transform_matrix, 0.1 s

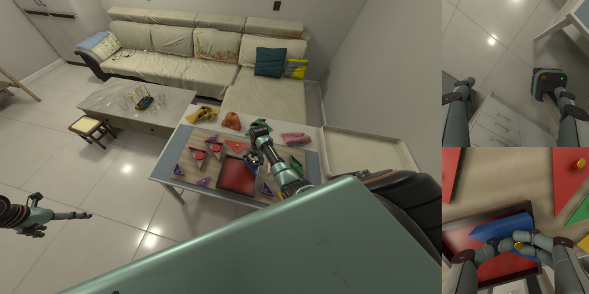R 438 -340 865, -14 1 -99, -72 -69 9, 0, tips 0 -9 129, 12 4 130, -12 12 131. L 380 491 1029, 0 0 -100, 0 -100 0, 126, tips 0 75 145, 12 -74 147, -12 -74 147. Base. Head -20 56. Camera 119 -24 1635, 53 -19 -83, -34 -94 0
right matrix: 0.681 -0.720 -0.136 0.438 -0.726 -0.688 0.006 -0.340 -0.097 0.095 -0.991 0.865; gripper: 0.000; thumb: 0.000 -0.009 0.129; index: 0.012 0.004 0.130; middle: -0.012 0.012 0.131
left matrix: 1.000 -0.001 -0.002 0.380 -0.001 -1.000 -0.002 0.491 -0.002 0.002 -1.000 1.029; gripper: 0.126; thumb: 0.000 0.075 0.145; index: 0.012 -0.074 0.147; middle: -0.012 -0.074 0.147
base: 0.000 0.000 0.000
head: -0.349 0.976

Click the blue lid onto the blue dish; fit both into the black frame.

right matrix: 0.667 -0.731 -0.141 0.439 -0.736 -0.676 0.023 -0.340 -0.112 0.089 -0.990 0.861; thumb: 0.000 -0.002 0.124; index: 0.012 0.001 0.128; middle: -0.012 0.002 0.125
left matrix: 1.000 -0.001 -0.002 0.381 -0.001 -1.000 -0.002 0.492 -0.002 0.002 -1.000 1.029
